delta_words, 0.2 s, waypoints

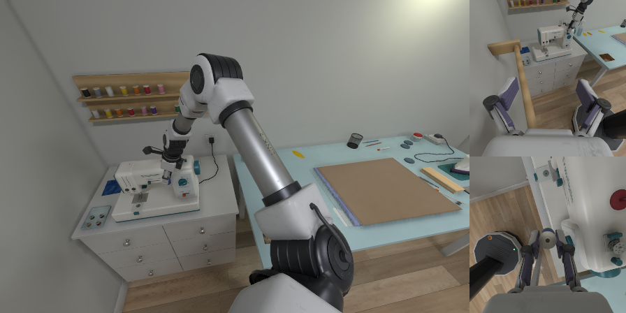R -289 548 535, -37 93 5, 7 -2 100, 27. L -579 344 -115, 15 35 93, 98 4 -17, 96. Camera 844, 0 63 78, 100 0 0

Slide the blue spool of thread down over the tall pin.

R left 23 up 45 away 29 tipnear 1 cw 4 close 8 L right 0 tipaway 0
